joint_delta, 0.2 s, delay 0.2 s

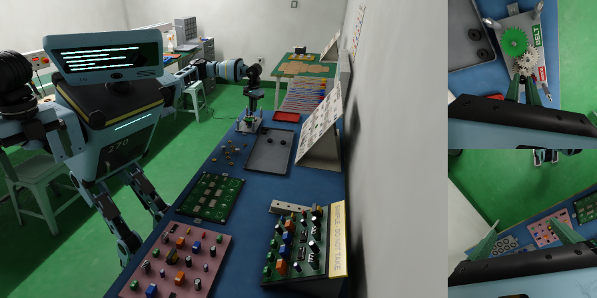R joints 29 123 32 104 130 -105 30, 378 -395 345, 0 0 -100, 0 100 0, 110. L joints 103 107 -70 94 -84 91 -112, 310 670 94, 0 0 -100, -98 18 0, 14. Torso joints 329. Base. Camera 1027 -575 682, -51 69 -51, 81 59 -2

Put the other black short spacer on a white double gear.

L494503486503501480499486
